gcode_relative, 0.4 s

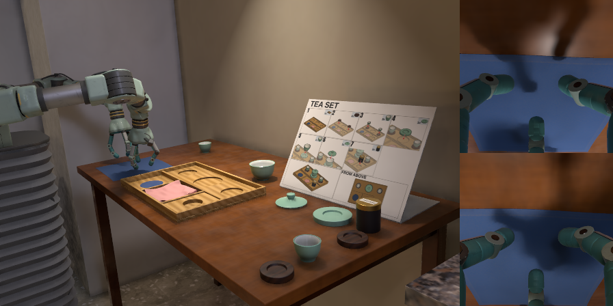R 538 -57 43, 0 21 -98, -87 49 11, 52, tips 0 -34 147, 29 17 147, -29 17 147. L 543 137 45, 0 -20 -98, 87 49 -10, 52, tips 0 34 147, 29 -17 147, -30 -17 147. Base. Camera -27 -1546 442, 53 81 -24, 82 -56 -7

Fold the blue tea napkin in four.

T1 G91 G1 X-0.6 Y0.3 Z-11.1 A0.0 B0.0 C0.0 S51.4
T2 G91 G1 X0.1 Y-0.4 Z-13.9 A-0.3 B0.2 C0.4 S51.5
